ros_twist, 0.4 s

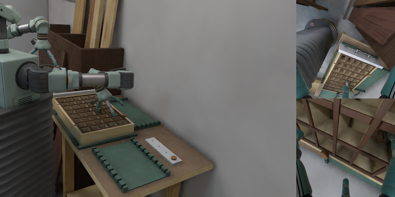R 457 -312 70, 13 -48 -87, 71 66 -25, 142, tips 0 -95 138, 83 48 139, -82 48 139. L 445 210 265, 0 -1 -100, 89 45 0, 142, tips 0 109 127, 95 -55 129, -95 -55 129. Base. Camera -691 -1046 715, 85 38 -37, 44 -89 11

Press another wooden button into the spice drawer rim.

right_twist: {linear: {x: 0.000, y: 0.000, z: -0.016}, angular: {x: 0.00, y: 0.00, z: 0.00}}
right_gripper: {position: 0.142}
right_thumb: {thumb_x: 0.000, thumb_y: 0.000, thumb_z: 0.000}
right_index: {index_x: 0.000, index_y: 0.000, index_z: 0.000}
right_middle: {middle_x: 0.000, middle_y: 0.000, middle_z: 0.000}
left_twist: {linear: {x: 0.000, y: 0.000, z: 0.000}, angular: {x: 0.00, y: 0.00, z: 0.00}}
left_gripper: {position: 0.142}
left_thumb: {thumb_x: 0.000, thumb_y: 0.000, thumb_z: 0.000}
left_index: {index_x: 0.000, index_y: 0.000, index_z: 0.000}
left_middle: {middle_x: 0.000, middle_y: 0.000, middle_z: 0.000}
cmd_vel: {linear: {x: 0.000, y: 0.000}, angular: {z: 0.000}}
